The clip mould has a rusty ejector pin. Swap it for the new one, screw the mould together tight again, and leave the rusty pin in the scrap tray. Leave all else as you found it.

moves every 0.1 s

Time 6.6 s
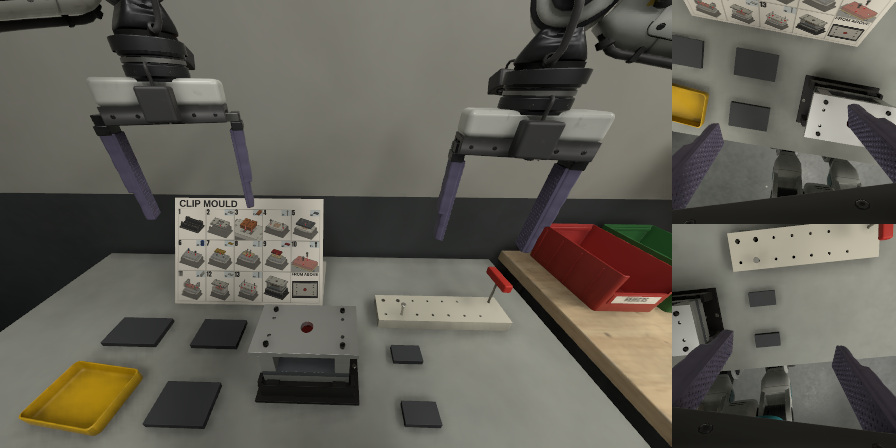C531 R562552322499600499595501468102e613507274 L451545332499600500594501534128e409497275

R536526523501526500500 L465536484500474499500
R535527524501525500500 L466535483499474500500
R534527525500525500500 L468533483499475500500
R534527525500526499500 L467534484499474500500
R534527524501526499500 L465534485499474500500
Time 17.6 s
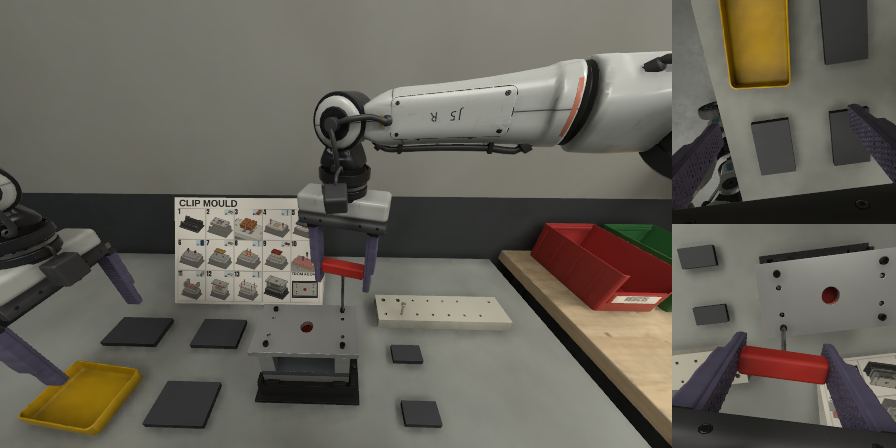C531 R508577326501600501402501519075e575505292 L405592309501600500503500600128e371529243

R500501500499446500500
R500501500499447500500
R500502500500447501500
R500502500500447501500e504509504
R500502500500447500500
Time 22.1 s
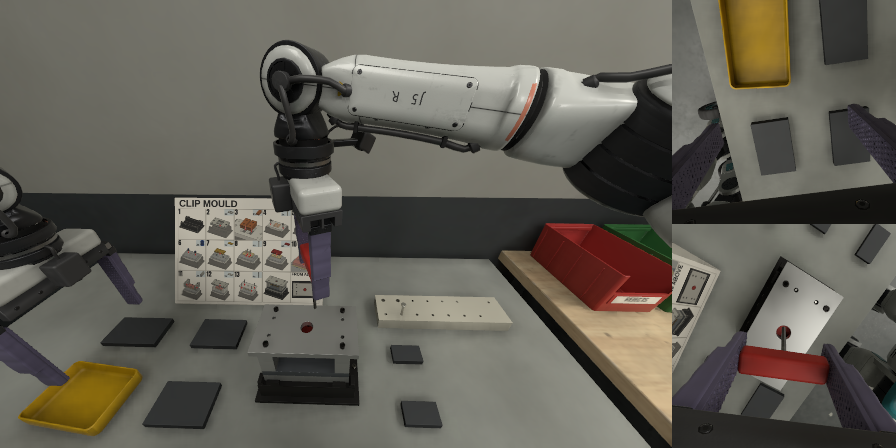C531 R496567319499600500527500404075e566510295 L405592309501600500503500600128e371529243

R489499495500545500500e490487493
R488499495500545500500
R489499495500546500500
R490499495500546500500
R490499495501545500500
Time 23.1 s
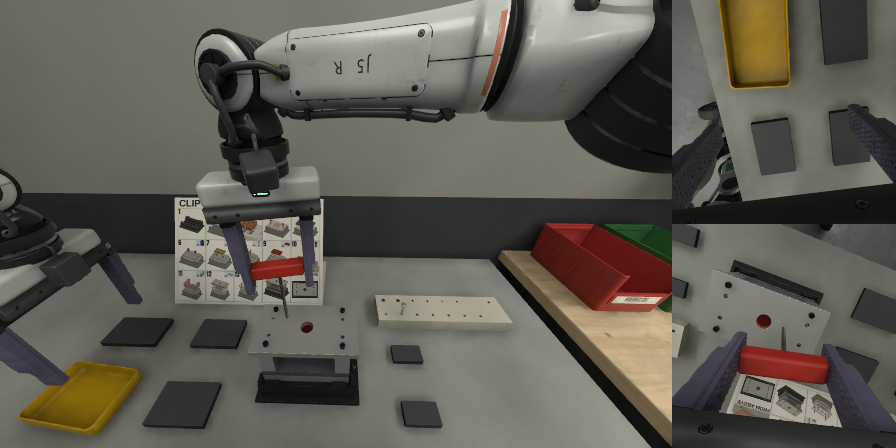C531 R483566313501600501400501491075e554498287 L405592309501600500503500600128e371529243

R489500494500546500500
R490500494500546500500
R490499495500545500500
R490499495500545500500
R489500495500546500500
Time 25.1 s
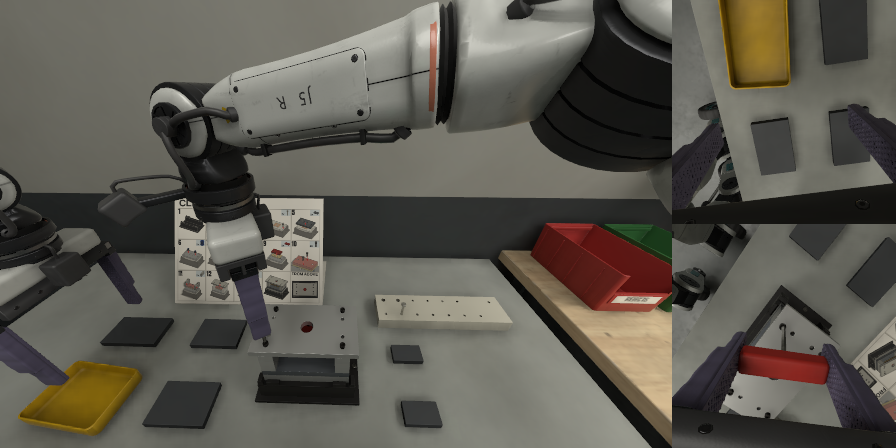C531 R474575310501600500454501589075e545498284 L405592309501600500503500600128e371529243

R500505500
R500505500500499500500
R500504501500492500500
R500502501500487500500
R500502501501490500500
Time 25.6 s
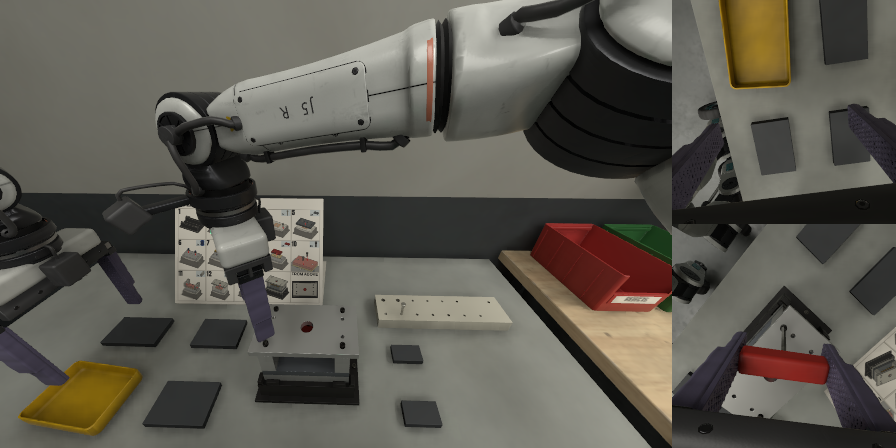C531 R474577310501600499444501583075e545499285 L405592309501600500503500600128e371529243

hold
hold
R500502501
R500502501500496500500
R500502501500477500500
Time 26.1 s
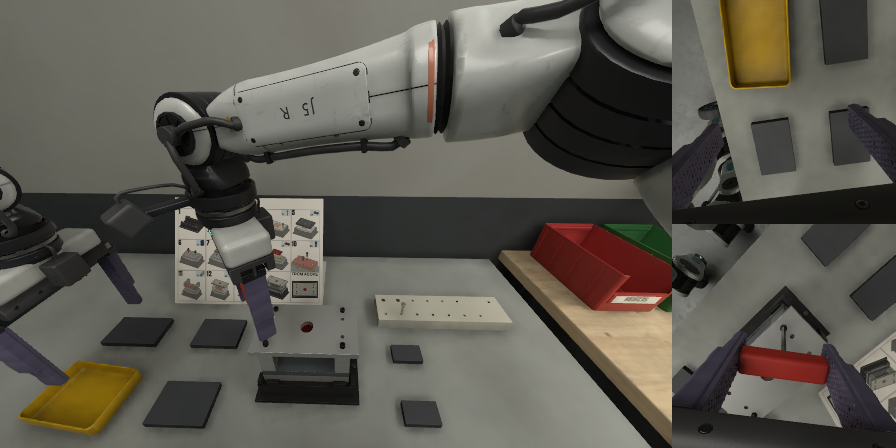C531 R474577310501600500440501580075e545500286 L405592309501600500503500600128e371529243

R500502501500458500500
R500502500501449501500
R500502500500447501500
R500502500500446500500
R500502501500446500500
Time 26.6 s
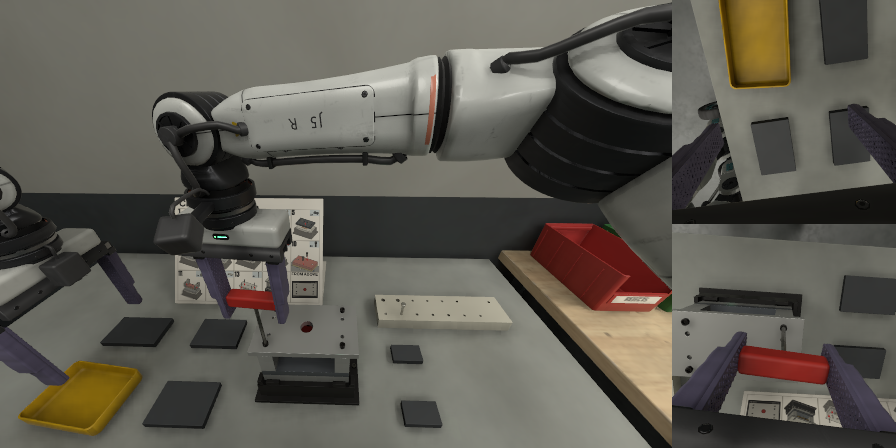C531 R474577308501600501400501500075e547505290 L405592309501600500503500600128e371529243

R500501501500447500500
R500501501500447501500
R500501501500446501500
R499501501500446500500
R499501501500447500500e500508504
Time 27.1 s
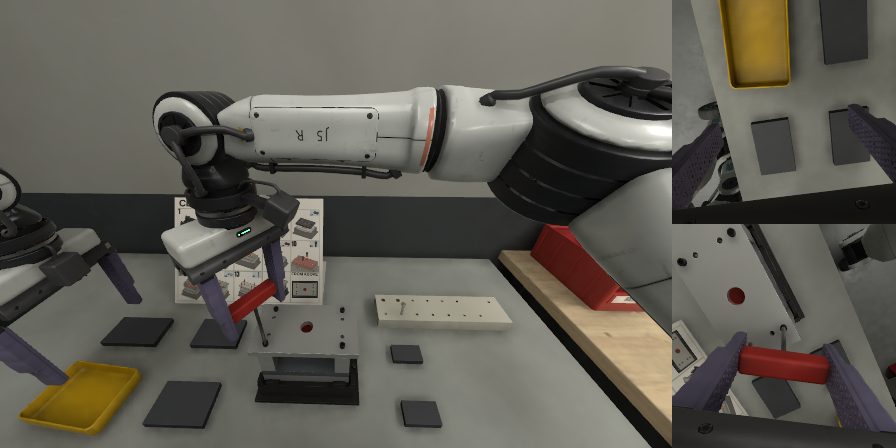C531 R475577308500600501447501415075e548512293 L405591309501600500503500600128e371529243

R500501501500447501500
R500502501500447501500
R500501501501447501500
R500502501501446500500
R500502501500446500500
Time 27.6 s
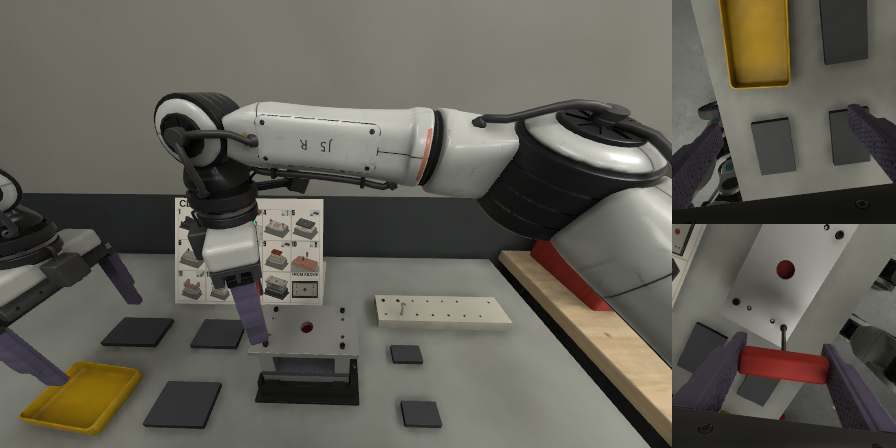C531 R476577308499600500544501410075e549517296 L405592309501600500503500600128e371529243

R500501501500447500500
R500501501500447500500
R500501500500447500500
R500501500500447500500
R500501500500446500500
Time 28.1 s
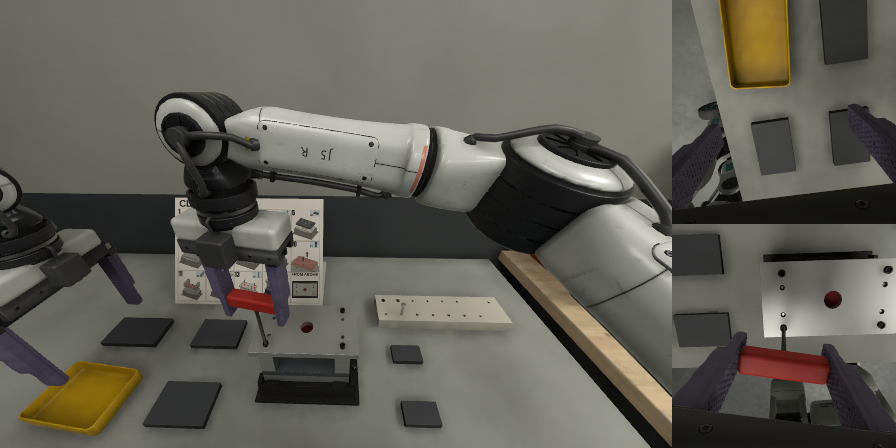C531 R476577309499600499599501490075e548521297 L405592309501600500503500600128e371529243

R500501500500446500500
R500501501500447500500
R500501501500451500500
R500501500500469500500
R500501500
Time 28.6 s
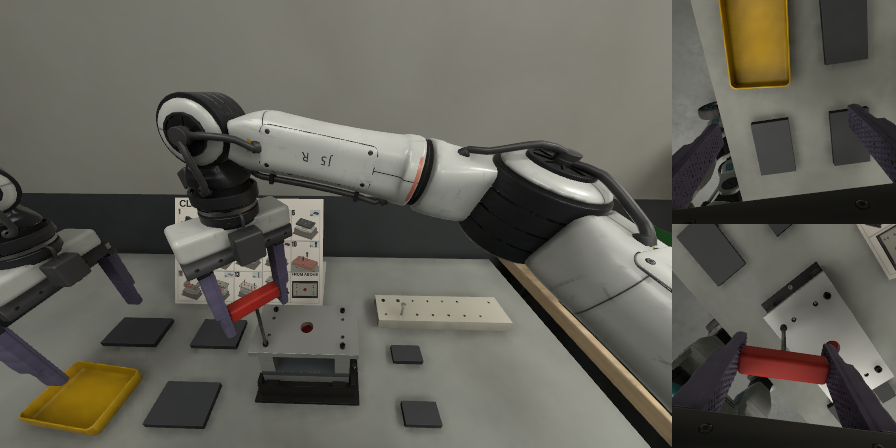C531 R475577310500600498574501568075e548524298 L405592309501600500503500600128e371529243

hold
hold
R500501500500505500500
R500500500500509500500
R500499500500509500500
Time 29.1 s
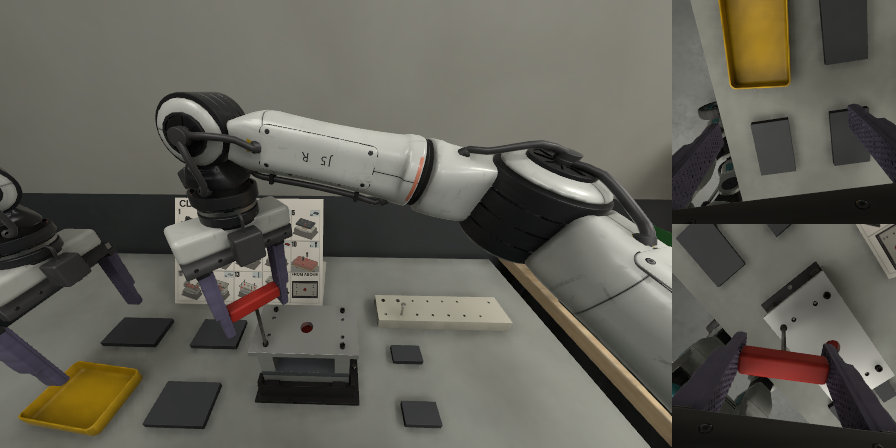C531 R475577310500600498576501566075e548524298 L405592309501600500503500600128e371529243

R500497500500508500500
R500496500500505500500
R500495500501503500500
R500494500
R500492500500501500500
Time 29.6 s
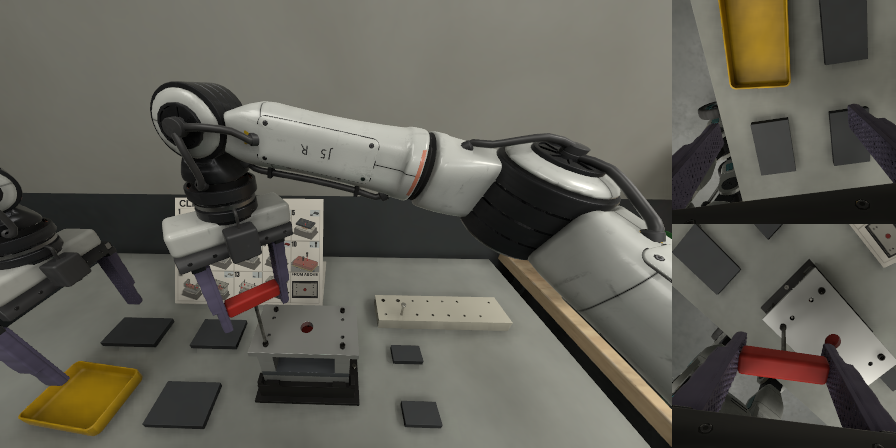C531 R476575310500600499581500558075e548522297 L405592309501600500503500600128e371529243

R500486503499504500500e498489496
R500482505500511500500e498480493
R500487505500527500500e499480492
R500494504500541500500e500486494
R500497504500546500500
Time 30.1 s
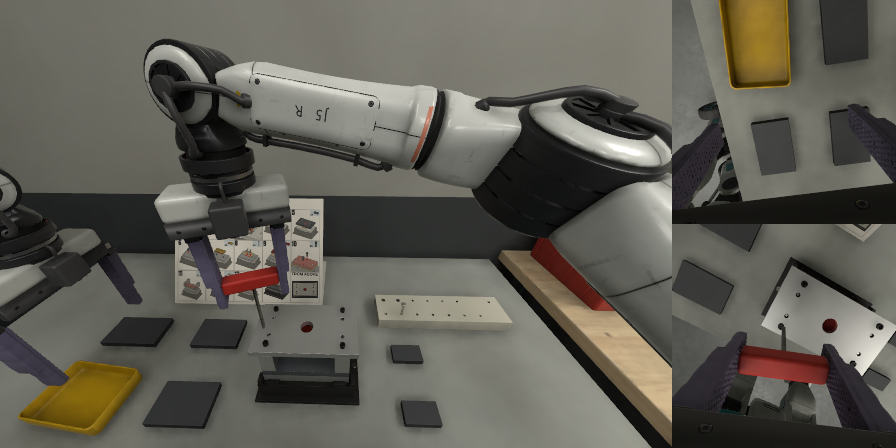C531 R476568312500600499597501523075e547514294 L405592309501600500503500600128e371529243

R500498504500547500500
R500498504500547500500
R499499505500547500500
R499499506500548500500
R499499505500548500500
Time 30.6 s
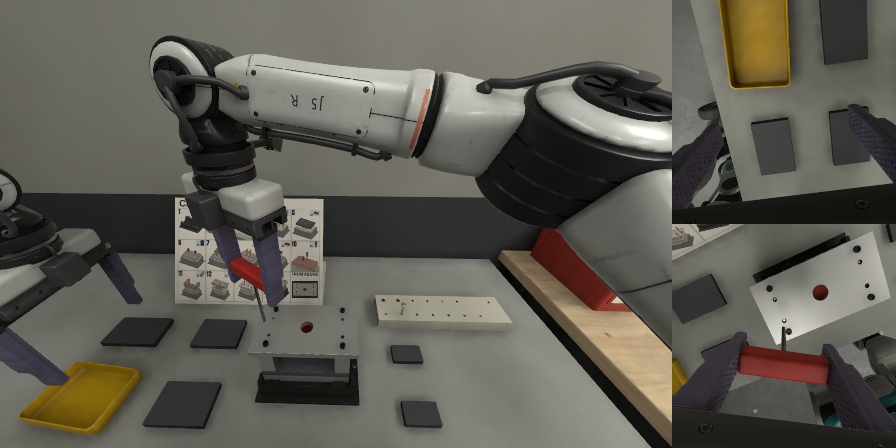C531 R476567313499600499583500445075e546511293 L405592309501600500503500600128e371529243

R500499505501547500500
R500499505501547500500
R500499506500548501500
R500499506500548501500e497492496
R501499506500547500500e497491494
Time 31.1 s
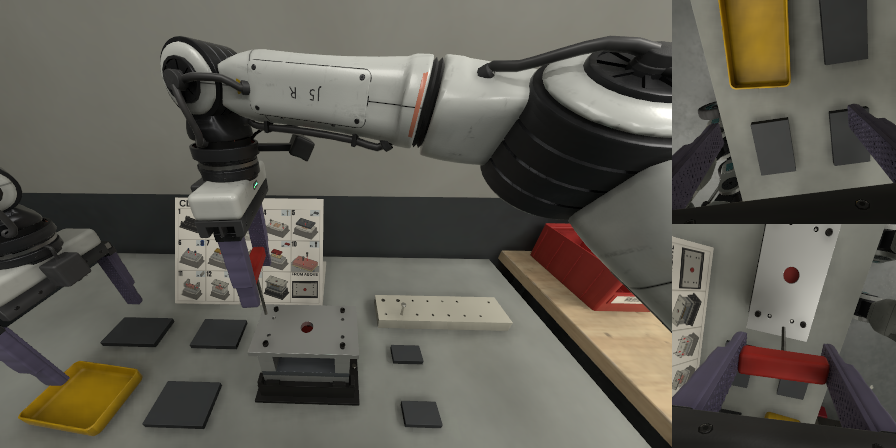C531 R475567316499600501497500400075e545508291 L405592309501600500503500600128e371529243

R500499505500547500500
R500499505500548500500
R500499506500548500500
R500499506500547500500
R500499505501547500500
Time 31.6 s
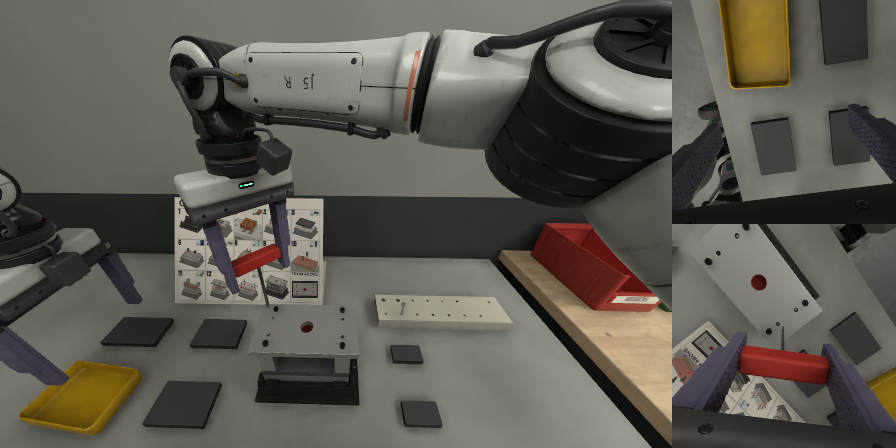C531 R474566319500600501419500441075e543505288 L405591309501600500503500600128e371529243

R500499505501548500500
R500499506500548500500
R500499506500547500500e496504502
R500500506500547500500e498509505
R501500506500548500500e499510506
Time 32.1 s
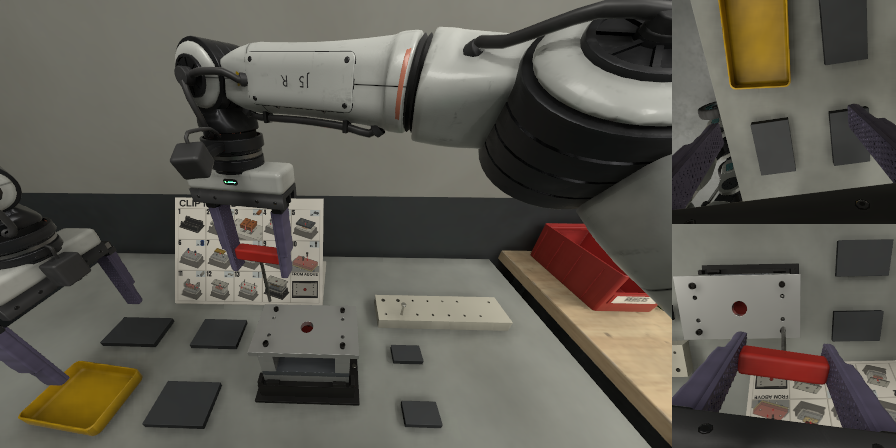C531 R474566323501600501404500528075e541506288 L405592309501600500503500600128e371529243

R500500506500548500500e497509505
R500500505500547500500e498508504
R500500504500547500500e497506503
R500500504500548500500e497506502
R500501504500546500500e497506502
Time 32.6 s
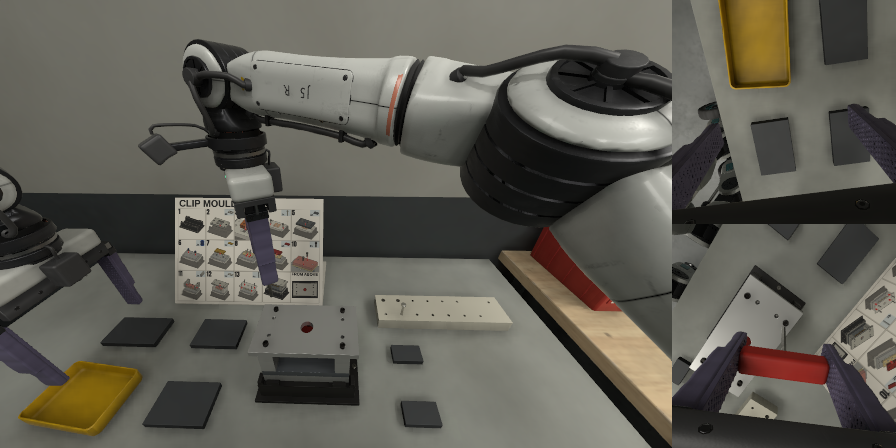C531 R474566326501600500464500593075e540510290 L405592309501600500503500600128e371529243

R501505504500535500500e498503502
R501507504500523500500
R500505503500512500500
hold
R500500500
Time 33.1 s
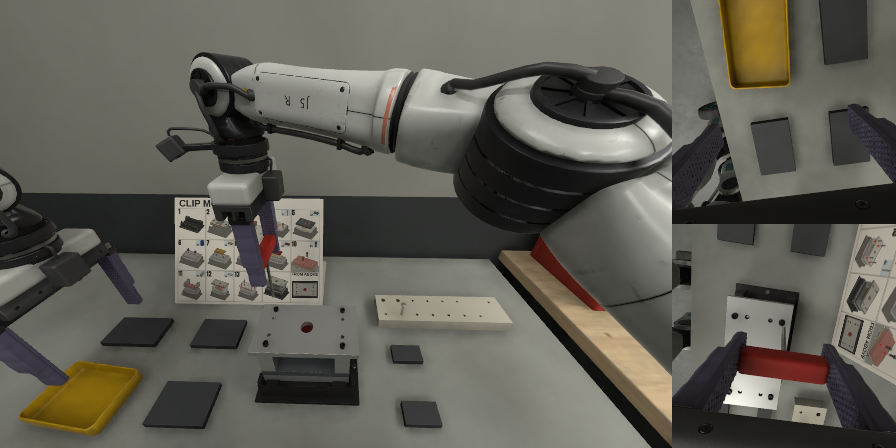C531 R475568328501600499503501600075e540511290 L405592309501600500503500600128e371529243

hold
R500500500500497500500
R501504499500485500500
R501508499500473500500
R501510499500468500500
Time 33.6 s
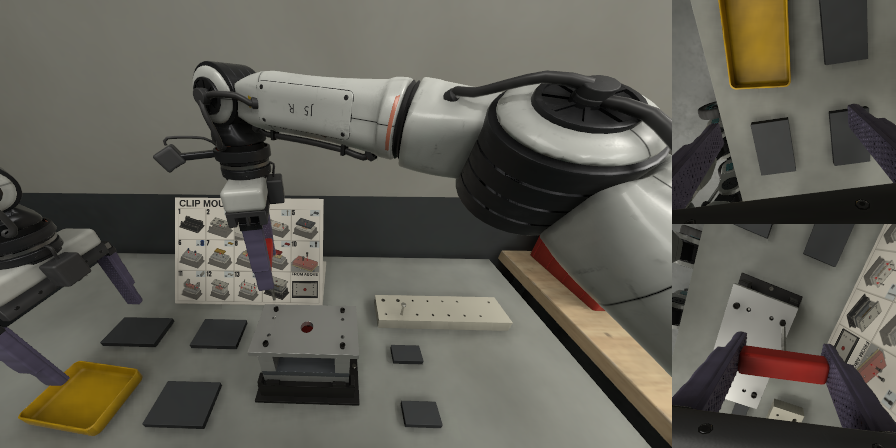C531 R475570328501600500480500598075e541512291 L405592309501600500503500600128e371529243

R500510498500469500500
R500511498500480500500
R500510500500492500500
R500507501
R500504501
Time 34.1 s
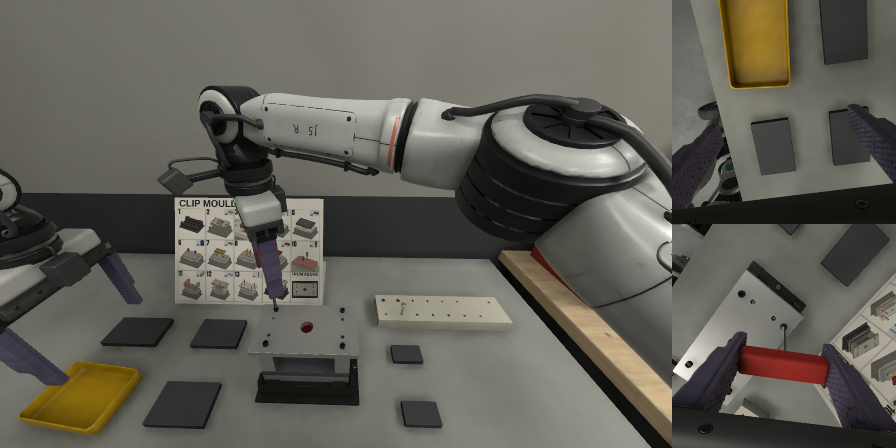C531 R475575327501600500451501587075e542515293 L405592309501600500503500600128e371529243

R500504500500500500500
R500504499500499500500
R501503500500492500500
R500501500500486500500
R500501500499490500500
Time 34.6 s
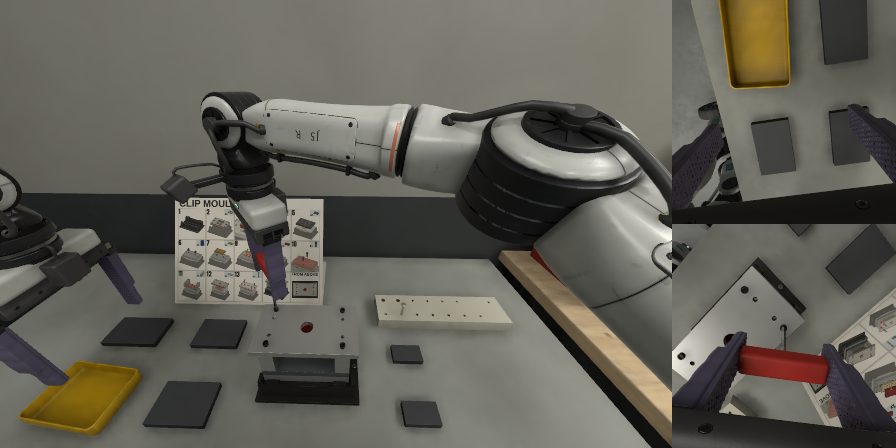C531 R475577327501600500440500580075e543516294 L405592309501600500503500600128e371529243

hold
hold
R500501499
R500501499500496500500
R500500499500478500500
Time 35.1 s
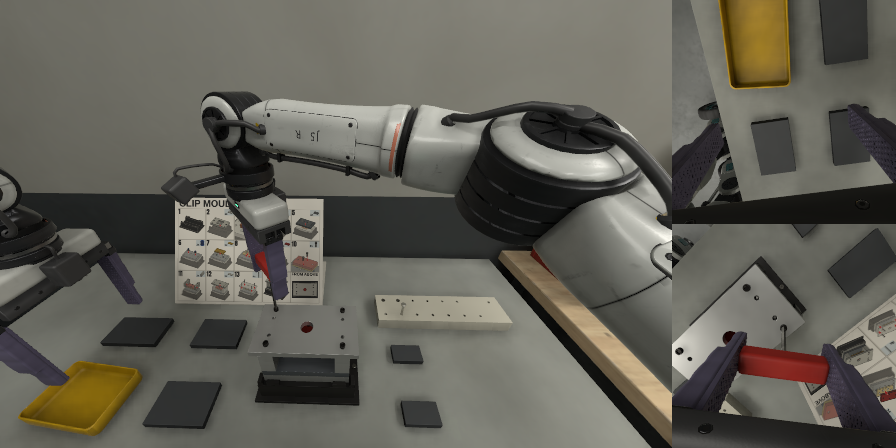C531 R475577327501600500434500575075e543516294 L405592309501600500503500600128e371529243

R500500499500458500500
R500500499500448500500
R500500499499447500500
R500500500499447500500
R500500500500447500500
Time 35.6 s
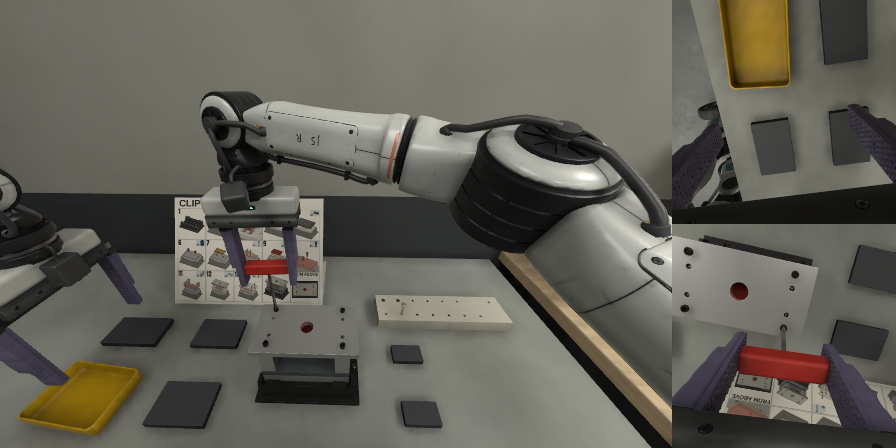C531 R475577326501600501400501497075e543519295 L405592309501600500503500600128e371529243

R500500499500447500500
R500500500500447500500
R500500500499447500500
R500500500499448500500
R500500500500448500500
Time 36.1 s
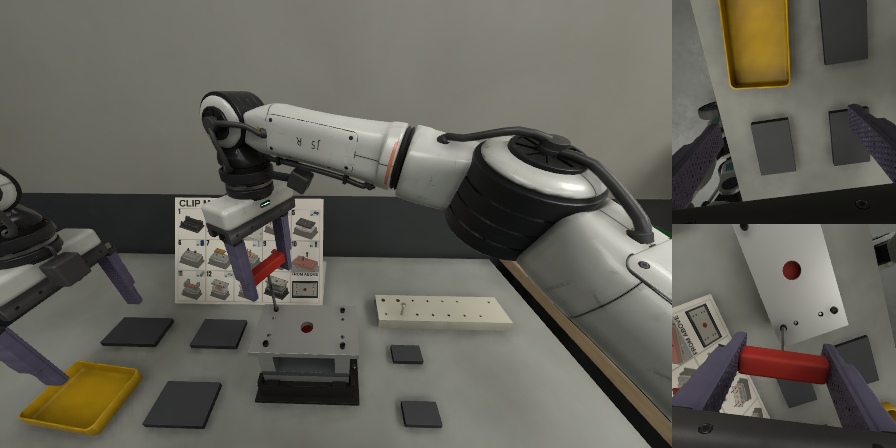C531 R475577326500600501459501409075e543521295 L405592309501600500503500600128e371529243

R500500499500447500500
R500500500500447500500
R500500500500447500500
R500500500499448501500
R500500500499448501500
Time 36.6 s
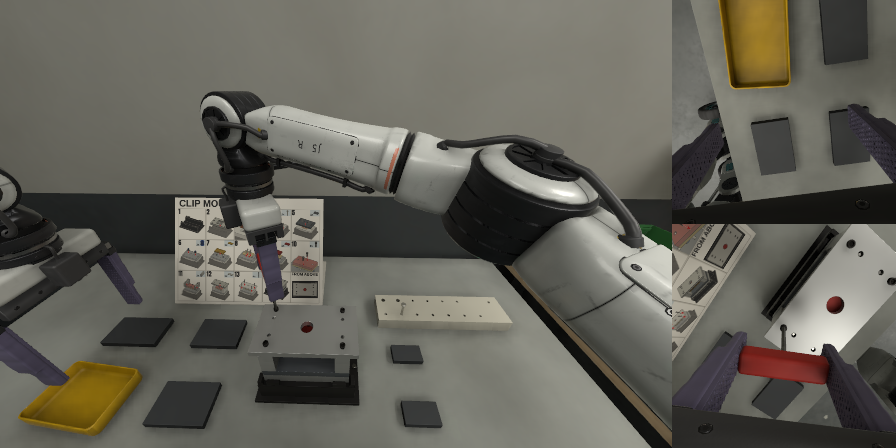C531 R476577326499600500555501416075e543523296 L405592309501600500503500600128e371529243

R500500500500447500500
R500500500500447500500
R500500500500447500500
R500500500500447500500
R500500499500447500500
